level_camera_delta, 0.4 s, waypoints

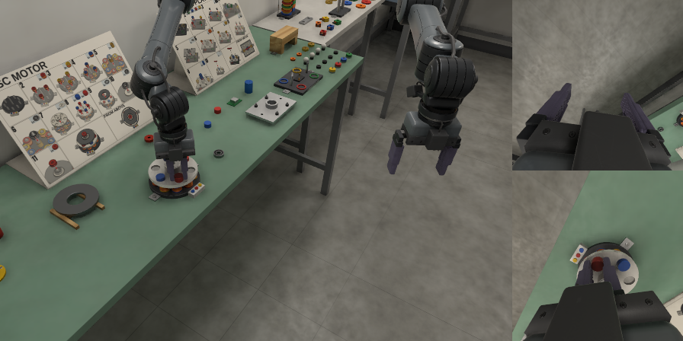R -183 722 820, 0 100 0, -98 0 -21, 23. L 354 560 674, 0 100 0, -100 0 0, 94. Base. Camera 788, 2 65 76, 100 -3 0

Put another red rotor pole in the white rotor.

R500503500500500500495 B500500500
